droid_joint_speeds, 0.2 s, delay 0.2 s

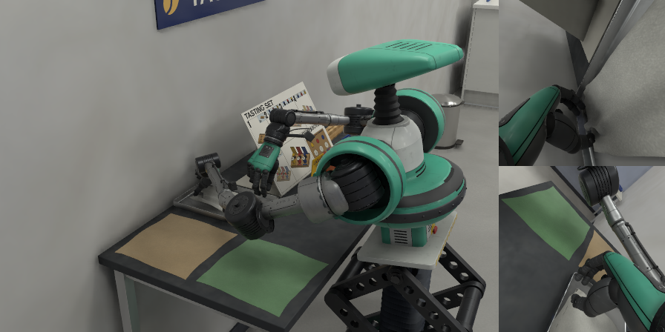R joints 72 43 -62 120 84 -70 -21, 411 -13 923, 10 -1 -99, 2 100 -1, 23, tips 15 28 124, 24 65 125, 6 66 125, -10 41 66, -21 39 59. L joints 70 10 -61 62 61 -42 -57, 684 -65 841, 58 0 -81, -9 99 -7, 44, tips 15 -19 125, 21 -80 125, 4 -75 125, -10 -40 65, -21 -39 58. Torso joints 212. Base. Camera -283 1263 1676, 46 -78 -42, -87 -49 -3

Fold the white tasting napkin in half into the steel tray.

[0.00, 0.00, 0.00, 0.01, 0.00, 0.00, 0.01, 0.76, 0.000, 0.000, 0.000, 0.000, 0.000, 0.000, 0.000, 0.000, 0.000, 0.000, 0.000, 0.000, 0.000, 0.000, 0.000, 0.00, 0.01, 0.00, 0.01, -0.01, 0.00, 0.01, 0.54, 0.000, 0.005, 0.000, 0.000, 0.000, 0.000, 0.000, 0.000, 0.000, 0.000, 0.000, 0.000, 0.000, 0.000, 0.000, 0.000, 0.000, 0.000, 0.00]
